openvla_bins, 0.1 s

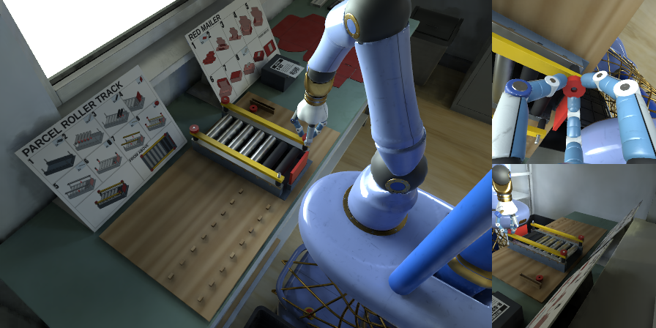R 189 -86 1049, 0 62 79, 81 46 -36, 22, tips 0 -18 145, 16 9 145, -17 10 145. Base. Camera 900, 0 -61 -79

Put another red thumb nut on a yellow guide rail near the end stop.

128 128 128 128 156 165 13 128 128 128 128 128 128 128 128 128 128 128 128
